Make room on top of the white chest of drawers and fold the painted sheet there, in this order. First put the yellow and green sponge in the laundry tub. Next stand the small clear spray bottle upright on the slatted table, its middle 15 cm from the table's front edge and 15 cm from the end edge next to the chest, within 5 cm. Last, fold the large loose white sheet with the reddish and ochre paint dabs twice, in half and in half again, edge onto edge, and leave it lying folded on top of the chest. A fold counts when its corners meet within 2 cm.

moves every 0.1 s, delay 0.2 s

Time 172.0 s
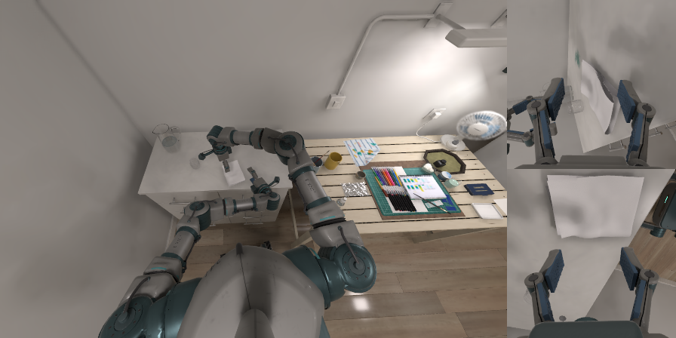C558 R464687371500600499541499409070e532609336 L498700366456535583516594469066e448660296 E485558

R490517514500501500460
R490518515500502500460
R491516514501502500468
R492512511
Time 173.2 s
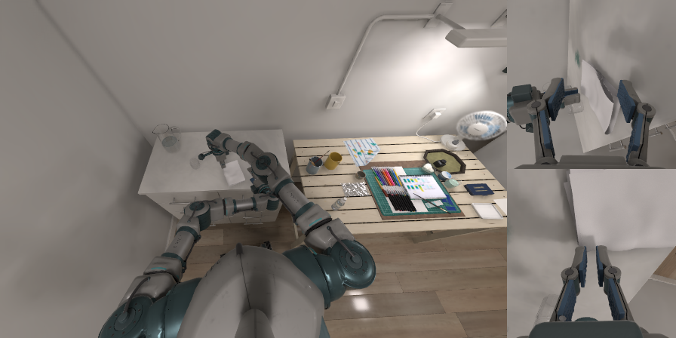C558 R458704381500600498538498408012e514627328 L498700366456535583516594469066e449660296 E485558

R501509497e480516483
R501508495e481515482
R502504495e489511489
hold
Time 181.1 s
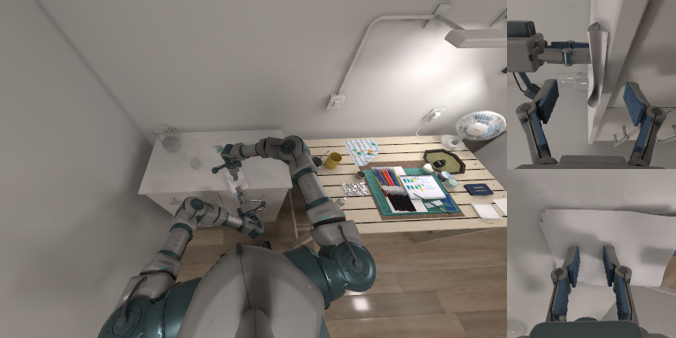C557 R475711366500600499542499409030e537614338 L481711346459505591502600495080e443657299 E485558

hold
hold
L500501499500500500465
L500503499501500500460e498508496
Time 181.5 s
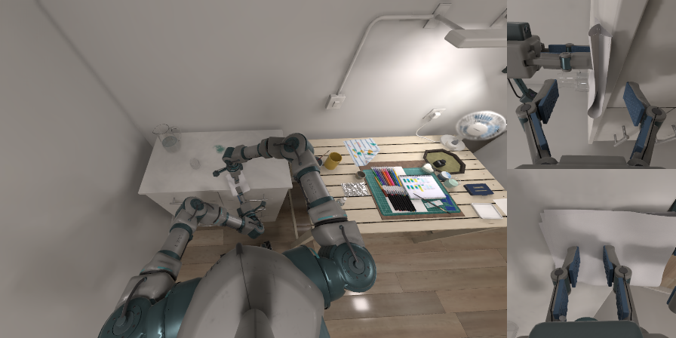C557 R477711363500600499542499409030e539612338 L481711346459505591502600495080e443657299 E485558

L500503499501500500460e496510495
L499502499500500500460e496508495
L499501499500500500460e496506496
L499500499500500500470e497505497
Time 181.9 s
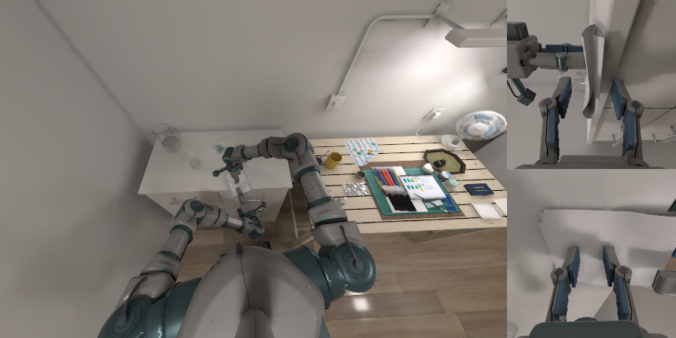C557 R477711362500600498542498409030e539612338 L482712346459505591502600496039e442659298 E485558

Le498503498
R501501498500501500505
R501499498
R500497498500500499507 L500499499
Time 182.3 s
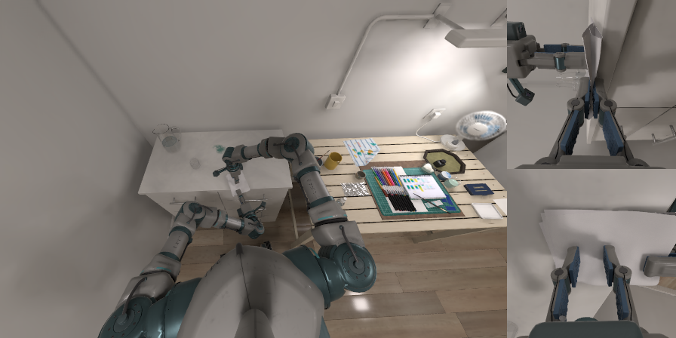C557 R477711362500600498542498409030e539612338 L481713346459505591502600495002e441661296 E485558

R500495498
R500493498
R500486499
R500479500
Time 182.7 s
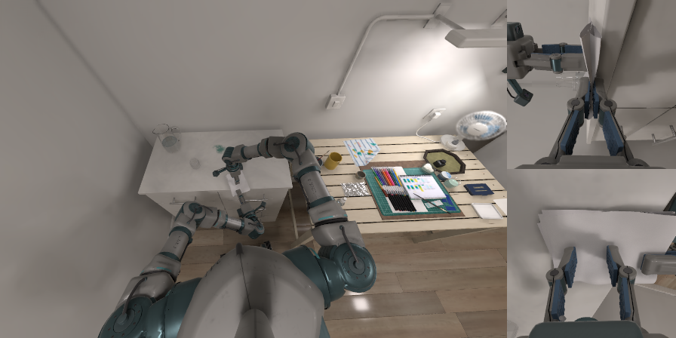C557 R477710362501600498541498409038e539612338 L481713345459505591502600496002e441661296 E485558

R503476501
R507477504
R515479511
R523482517
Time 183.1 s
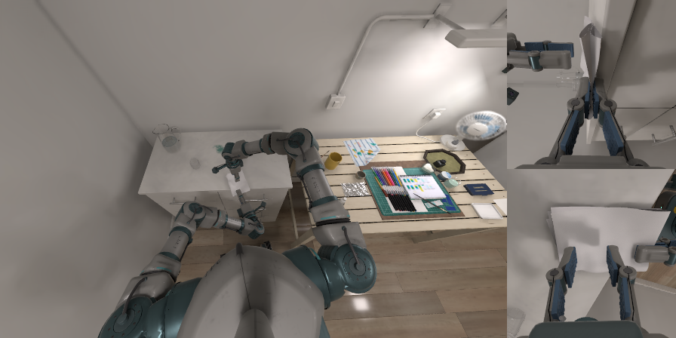C557 R478702363501600499541498409038e541607338 L482713345459505591502600496002e441661296 E485558

R527484520
R527486521
R522488517
R516491512
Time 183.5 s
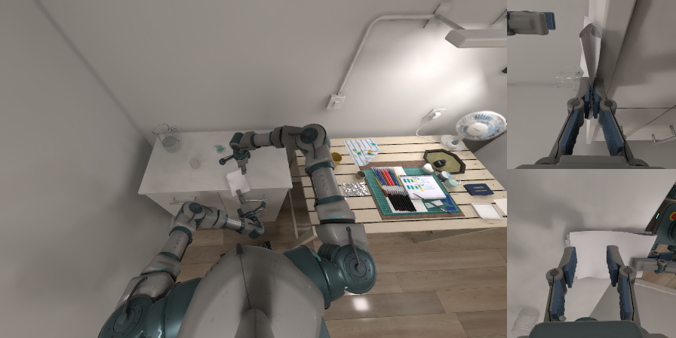C557 R488695371501600498541498409038e550603339 L481713345459505591502600496002e441661296 E485558

R509494506
hold
hold
hold
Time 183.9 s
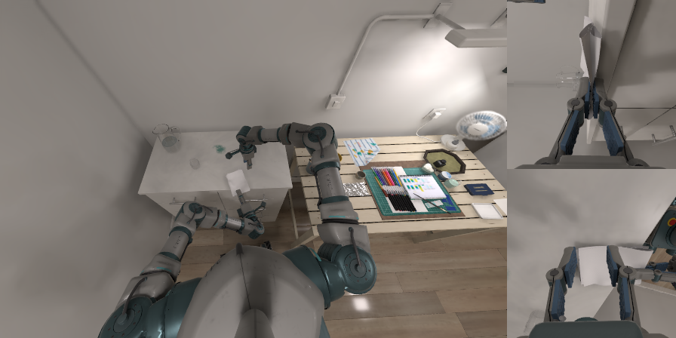C558 R494692376501600498541498409038e555602339 L481713345459505591502600496002e441661296 E485558

hold
L499490499e494500500
L499481499e488498501
L499475499501500498500e487496502
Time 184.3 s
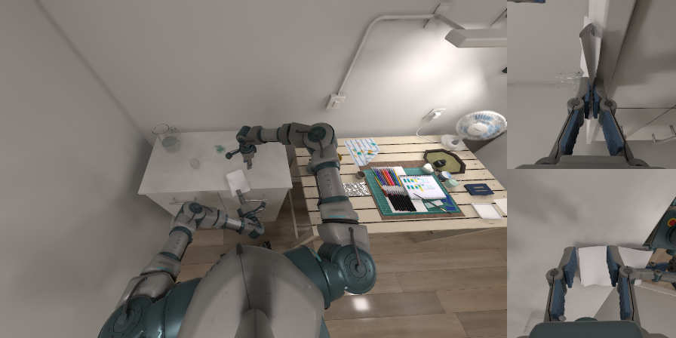C558 R494692376501600498541498409038e555602339 L481713345459505591502600496002e441661296 E485558

L499475499503500495500e485501498
L499477499505499490500e485506494
L499481499508498485500e488509492
L500488499513498473500e489519485
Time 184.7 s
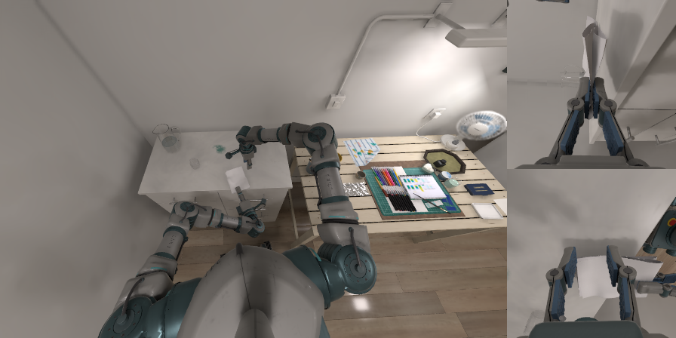C558 R494692376501600498541498409038e555602339 L481703345459506591507600497002e435660296 E485558

L500496498518498463500e487536469
L500499498520498459500e490547456
R500498499500500500500 L499499498521498458500e496548449
L498498498522498458500e502540452
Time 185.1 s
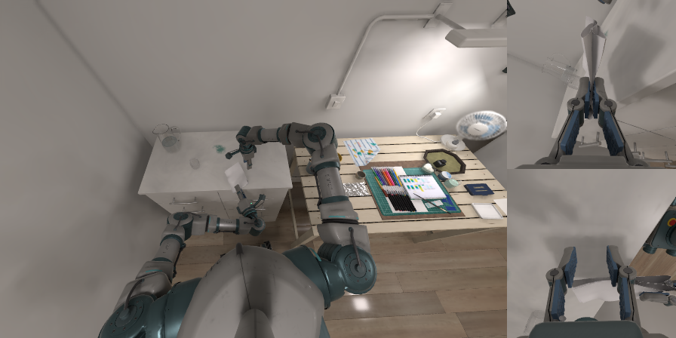C558 R494692376501600498541498409038e555602339 L482699345458507590556580520002e428675283 E485558

L498499498522498458500
L499499499521498458500
L500500499520498457500
L500500499520498458500
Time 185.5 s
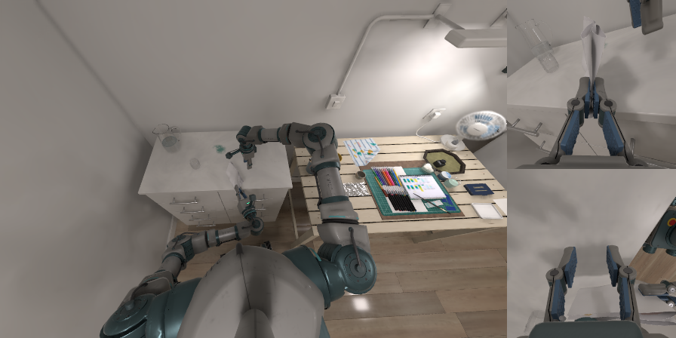C557 R494692376501600498541498409038e555602339 L481699346458505591587531538002e429686270 E485558

L500499498520497458500
L500498498520498458500
L500498498520498458500e504506489
L499499499520498458500
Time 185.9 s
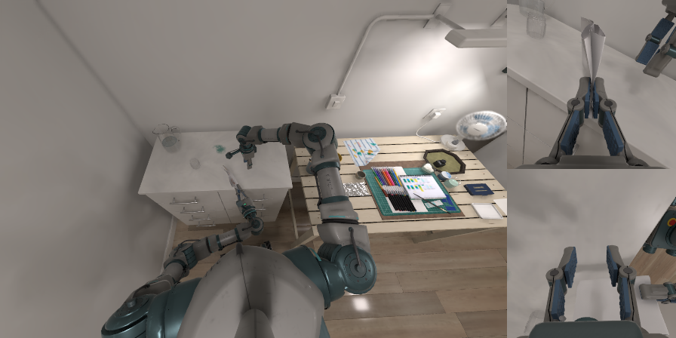C557 R494692376501600498541498409038e555602339 L481699346458506591583462541002e432690263 E485558

L499499499519498458500
L499499499519498458500
L500499499519497460500e506505491
L500506498515498468500
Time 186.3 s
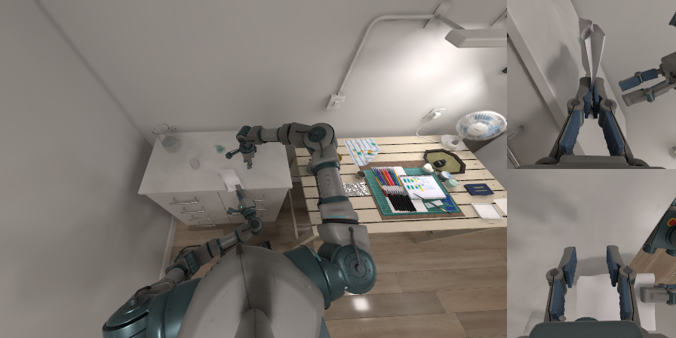C557 R494692376501600498541498409038e555602339 L481699346459506591540411524002e434693257 E485558

L499514498510499479500
L499519499505500490500
L499520499502500497500
L500518499
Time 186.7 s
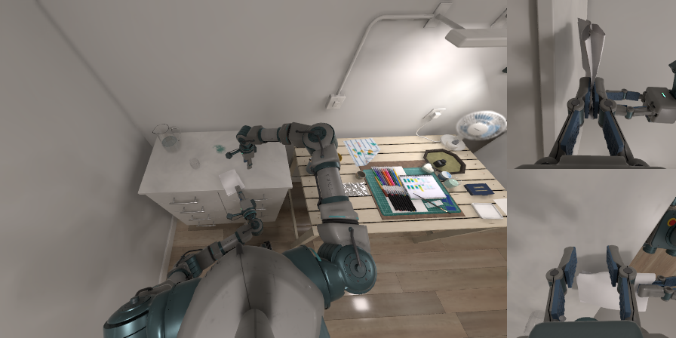C557 R494692376501600498541498409038e555602339 L481704346459506591499400506002e436695253 E485558

L500514499
L500509499
L500505499
hold
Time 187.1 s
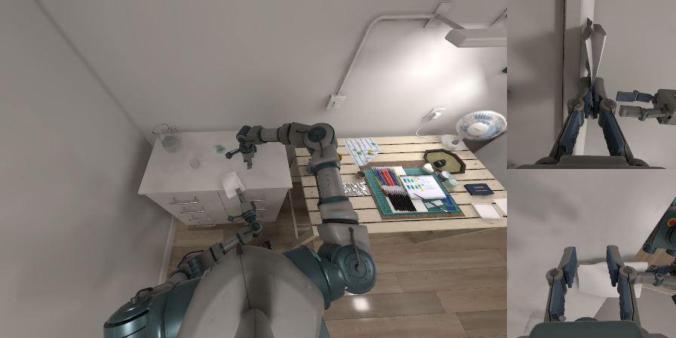C557 R494692376501600498541498409038e555602339 L481711346459505591498400505002e438696252 E485558

hold
hold
R490501493500500500497e490501500
R479504486500500500495e482500499
R469506480
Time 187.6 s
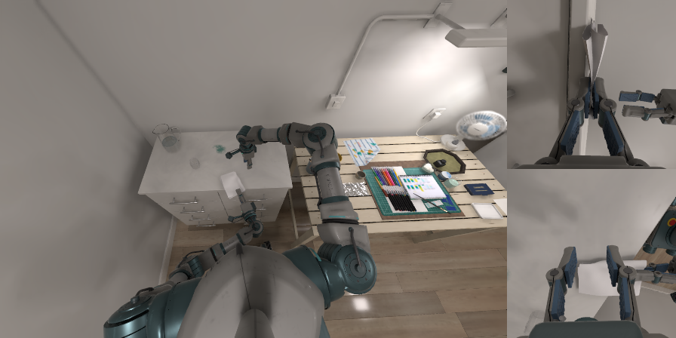C557 R494692376501600498541498409038e555602339 L481712346459505591498400505002e438696252 E485558

R462508476
R460510475
R463513476
R472517481
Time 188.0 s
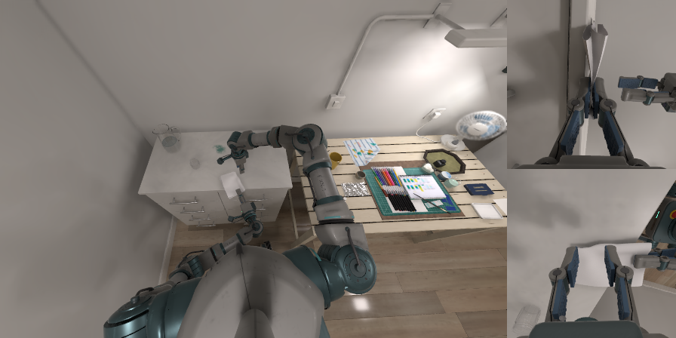C557 R482695369501600498541498409033e545603339 L481713346459505591498400505002e438696252 E485558

R483520488500500501497
R493519494
R498516498
R500511499501500500500
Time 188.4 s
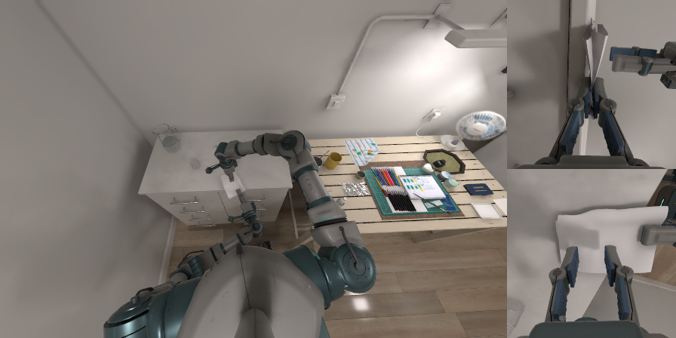C557 R470703361501600498541497409032e535609337 L482713346459505591498400505002e439696253 E485558

R501509499
R500508499
R500507499
R500504499
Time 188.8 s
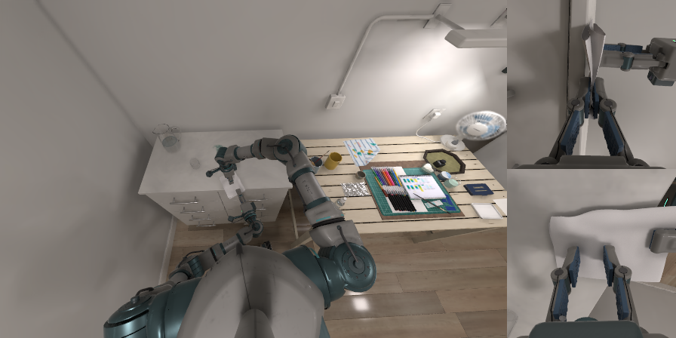C557 R469710361501600498541498409030e533613337 L482713346459505591498400505002e439696253 E485558

hold
hold
L500497498500500500516
L501496497500500500538
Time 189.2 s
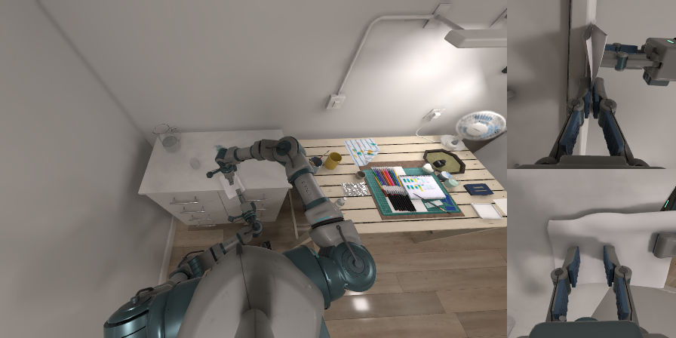C557 R469711361501600498541498409030e533615337 L481713346459506591498400505002e438696253 E485558

L501497496
L502497495500500500537
L503497492
L504497489500500500507
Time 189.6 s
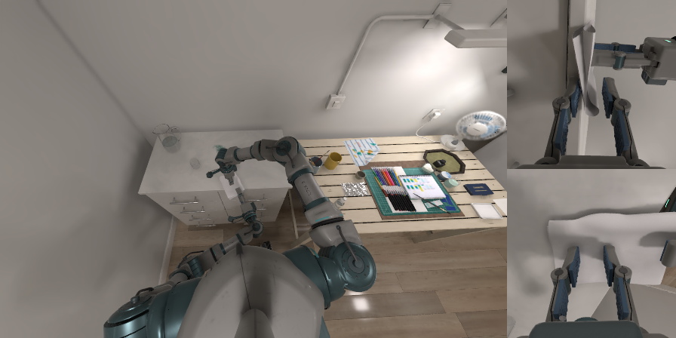C557 R469711361501600498541498409030e533615337 L482712345459506591498400505037e438696252 E485558

L506498486
R501501500 L507498483501500500508
R501501507 L509498478e502503493
R501501514 L509498475500500500508e502503491
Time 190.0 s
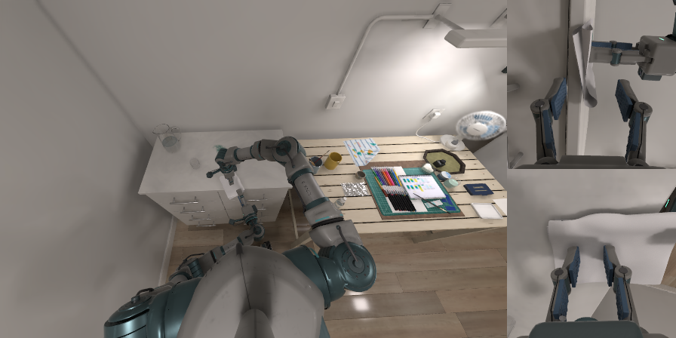C557 R469711361501600498541498409030e533615337 L484711341459506591498400506061e439697250 E485558

R501500517 L508496474e501503488
R502500518 L506494474500499500504e501503488
R502500518 L504495478
R502500517 L502496483
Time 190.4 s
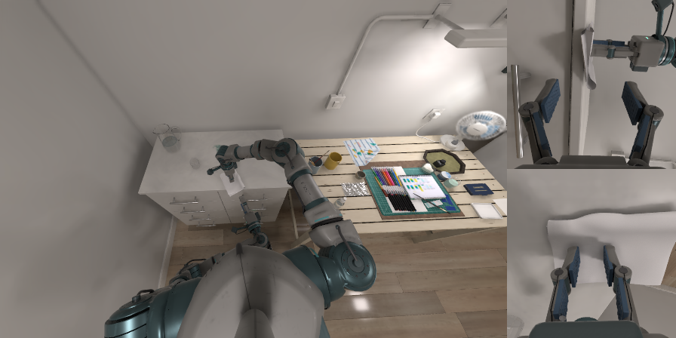C557 R469711366501600498541498409030e532617337 L488711331459506591498400506076e439698245 E485558

R502500518 L501497490
R501500518
R501499517
R502499515
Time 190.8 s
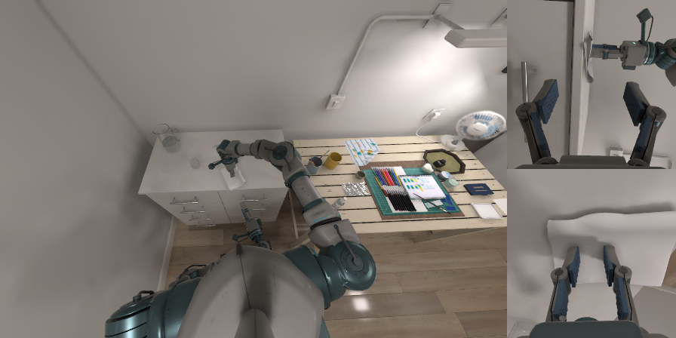C557 R470711374501600498541498409030e530621336 L489709323459506591498400505080e439699241 E485558

R501500508
R500499502501500500506
R501496499
R501493499500500500506
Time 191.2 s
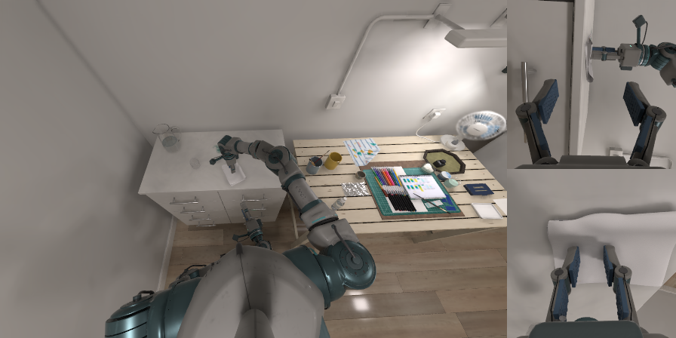C557 R470712380501600498541498409030e526624334 L489709323458506591498400505080e439699241 E485558

R501491499
R500489499
R500486499
R500483498
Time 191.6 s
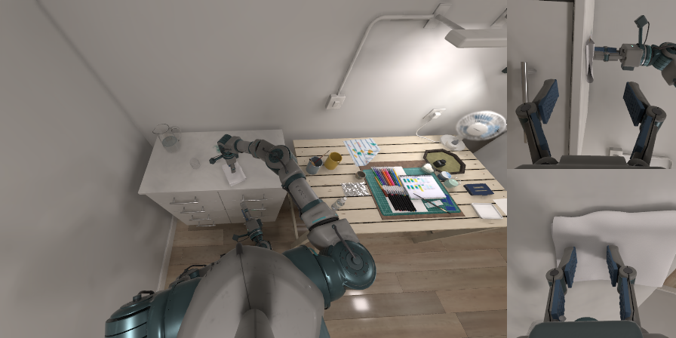C557 R471710380501600498541498409038e527623335 L489709323458506591498400505080e439699241 E485558

R501481498
R503480498
R505478499
R507477499
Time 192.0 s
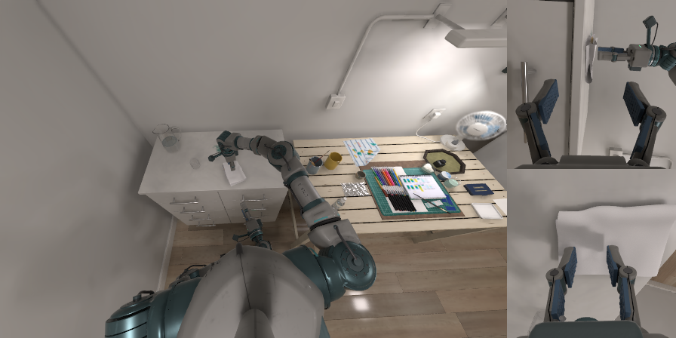C557 R470703380501600498541498409038e529618336 L489709323458506591498400505080e439699241 E485558

R508479499e506485502
R507483499
R504489499
hold
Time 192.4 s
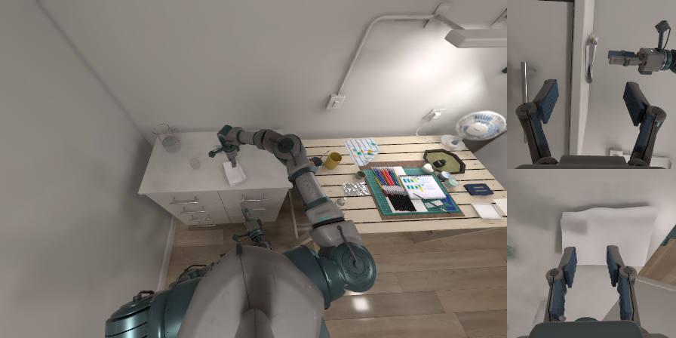C557 R473695381501600498541498409038e533611337 L489709323458506591498400505080e439699241 E485558

hold
hold
hold
hold
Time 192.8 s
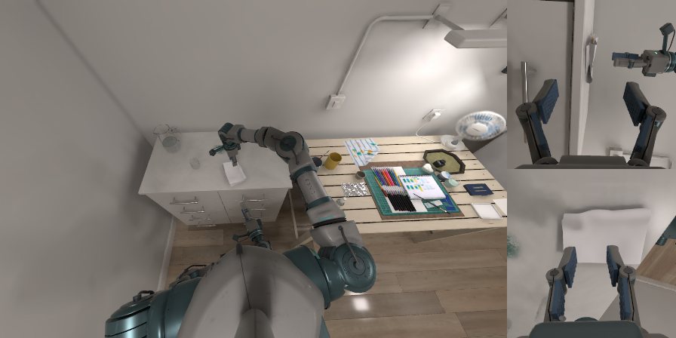C557 R474693381501600498541498409038e534609337 L489710323458506591498400505080e439699241 E485558

L500498499
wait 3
R496508498500500500495
R492518498500500500492
R492524498 L500499499
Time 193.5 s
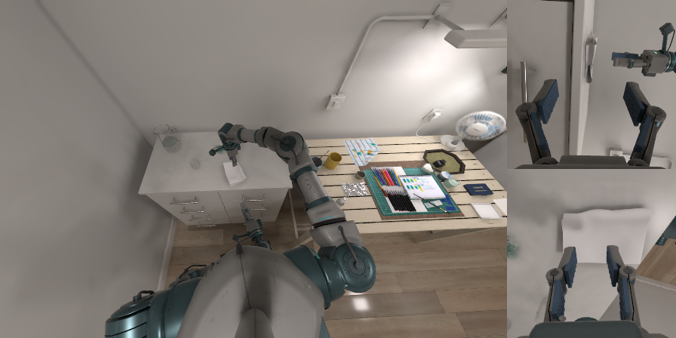C557 R474693381501600498541498409038e534610337 L489709323458506591498400505080e439699241 E485558

R493524499
R496522499
R498517498
R500513498
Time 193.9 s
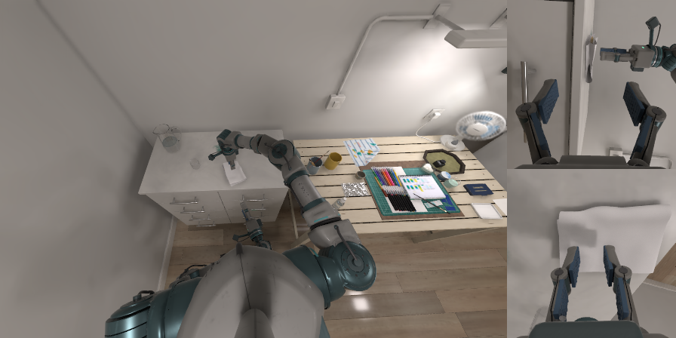C557 R471704381501600497541497409030e529618336 L489709323458506591498400505080e439699241 E485558

R500510499 L500499501500500500497
R500509499 L497500509
R501508497 L495501519500500500494
R500504491 L493503525
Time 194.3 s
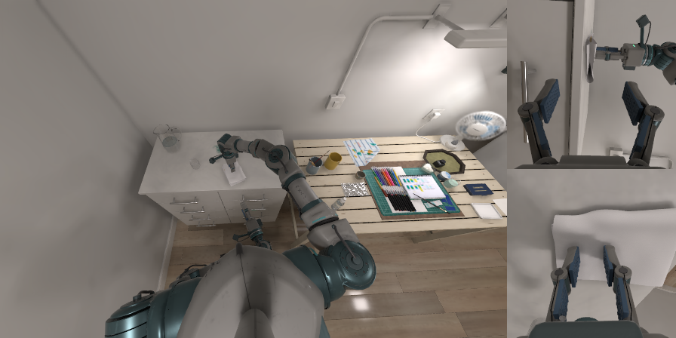C557 R470710381501600498541497409030e527623335 L489710324458506591498400505077e439699241 E485558

R500501485 L493503527
R500500481 L493502524
R500500479 L493501520500501500496
R499500479 L493500517
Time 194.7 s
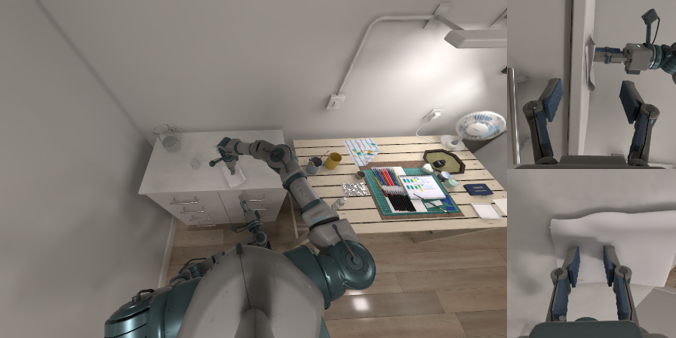C557 R470712377501600498541498409030e528623335 L486711335458506591498400505071e440698246 E485558

R499500479 L493500515
R499500480 L494499514e497498511
R500501480 L494498512e496498511
R499501481e502495500 L496499507
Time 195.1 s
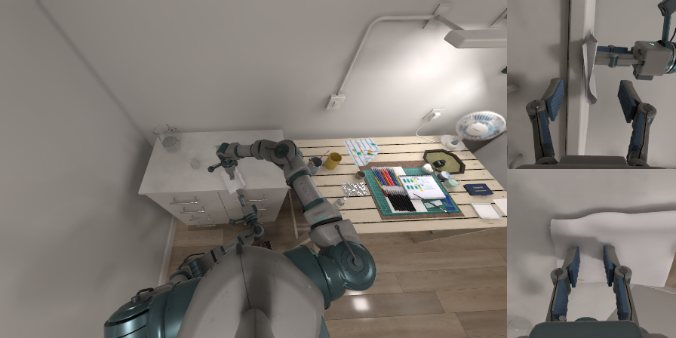C557 R470712368501600498541498409030e531619337 L483712343459506591498400505067e439696250 E485558

R499501482e499493499
R500501488e499497499
Re501504500
R500501498
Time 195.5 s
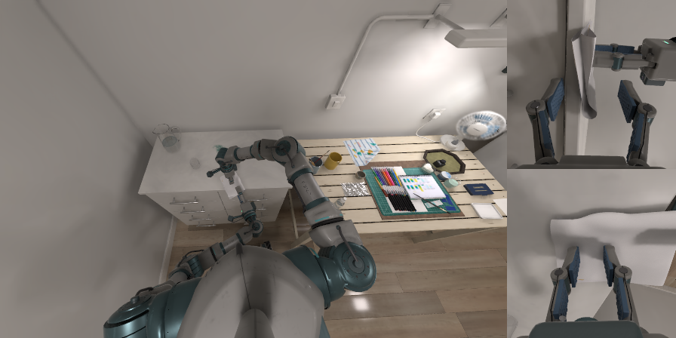C557 R469712361501600499541498409030e532615337 L481712346459506591498400505067e438696253 E485558

hold
hold
hold
hold
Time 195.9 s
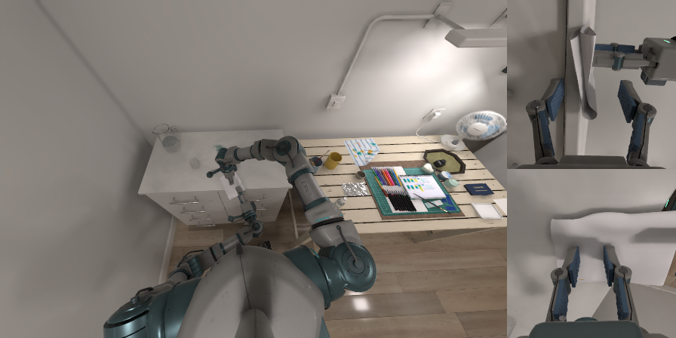C557 R469711361501600498541498409030e533614337 L482711346459506591498400506067e438696253 E485558

hold
L500499499500500500473
L500500499500500500460
L500501499500500500460
L500501499501500500460
L500500499501500500465
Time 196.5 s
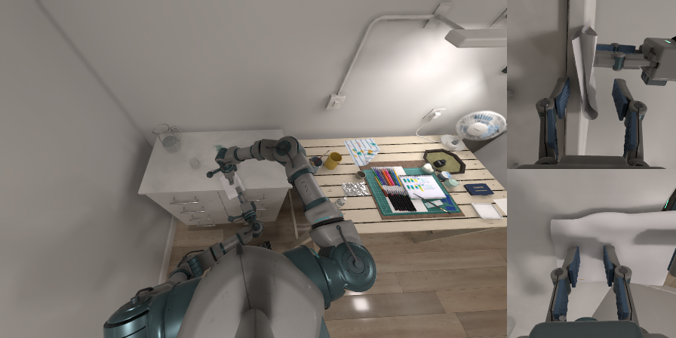C557 R469711361501600498541498409030e533614337 L482712346459506591498400506044e438696253 E485558

L500500500500500500500
hold
hold
hold
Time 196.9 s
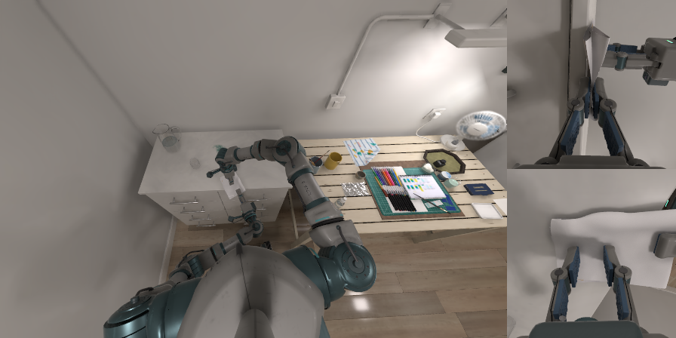C557 R469711361501600498541498409030e533614337 L482713346458506591498400505002e438696253 E485558

R500500498500500500506
R500497498
R500494499
R500489499
R500484499
